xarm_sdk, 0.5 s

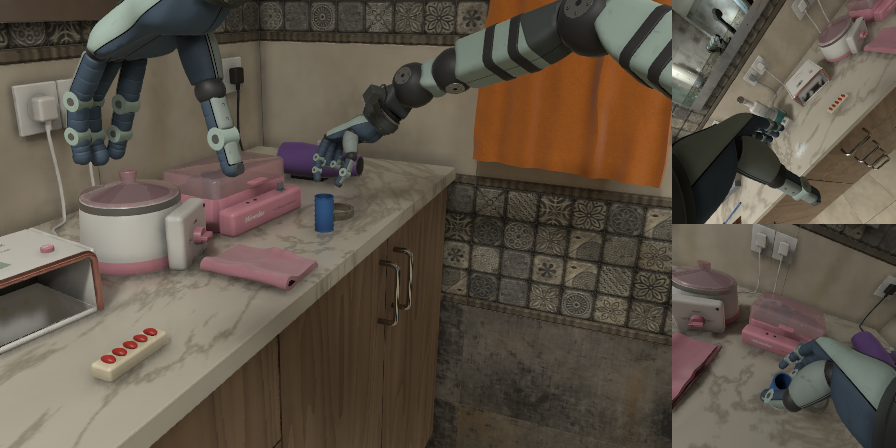R 663 -424 99, 14 48 -87, 95 -31 -2, 22, tips 13 15 105, 13 63 105, 5 36 62, -8 34 55. L 491 162 278, 0 0 -100, -100 0 0, 81, tips 13 10 103, 18 -89 104, 3 -89 105, -11 -90 102. Camera 218 477 370, 41 -85 -33, -90 -43 0
right.set_servo_cartesian([663.3, -423.9, 98.8, -178.4, -29.9, 70.9])
right.set_gripper_position(231)
right.move_thumb(12.6, 15.3, 104.7)
right.move_index(12.7, 63.2, 105.3)
right.move_middle(5.3, 36.4, 62.4)
right.move_ring(-8.2, 33.7, 55.1)
left.set_servo_cartesian([490.6, 162.1, 277.9, 179.9, -0.1, -90.1])
left.set_gripper_position(850)
left.move_thumb(12.6, 10.3, 103.3)
left.move_index(17.8, -89.0, 104.3)
left.move_middle(3.4, -89.5, 105.3)
left.move_ring(-10.6, -90.1, 102.1)

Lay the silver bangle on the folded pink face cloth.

right.set_servo_cartesian([662.9, -493.9, 86.4, -179.3, -9.4, 67.3])
right.set_gripper_position(233)
right.move_thumb(12.6, 15.0, 104.2)
right.move_index(12.4, 63.5, 105.0)
right.move_middle(5.2, 36.6, 61.9)
right.move_ring(-8.2, 33.6, 54.4)
left.set_servo_cartesian([490.6, 161.9, 278.0, 179.9, -0.1, -90.1])
